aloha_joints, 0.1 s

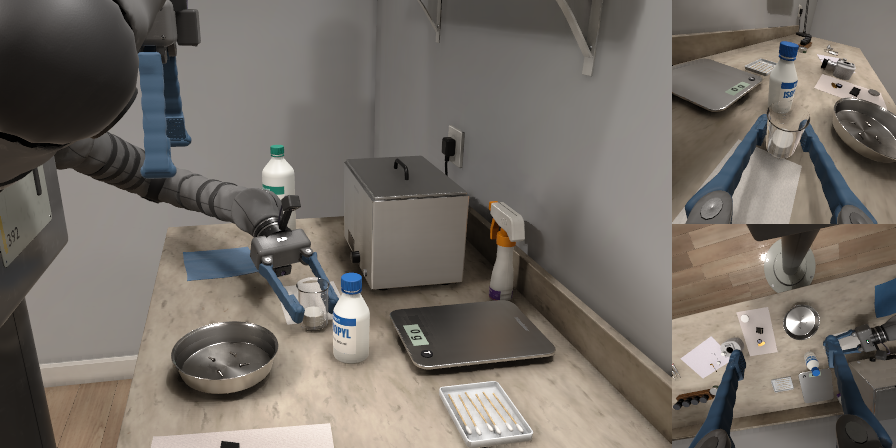R joints 119 36 -72 118 -102 136 -139, 319 -118 346, 0 0 -100, 0 100 0, 124. L joints 32 54 -51 119 -102 34 -41, 494 60 40, 35 -86 -37, -93 -38 0, 46. Camera 433 -803 511, 10 93 -36, 99 -11 0
[0.564, 0.938, -0.894, 2.072, -1.774, 0.599, -0.711, 0.37, 2.083, 0.624, -1.250, 2.061, -1.776, 2.380, -2.420, 1.00]

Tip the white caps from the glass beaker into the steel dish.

[0.583, 0.941, -0.890, 2.096, -1.806, 0.616, -0.661, 0.29, 2.083, 0.624, -1.250, 2.061, -1.776, 2.380, -2.419, 1.00]
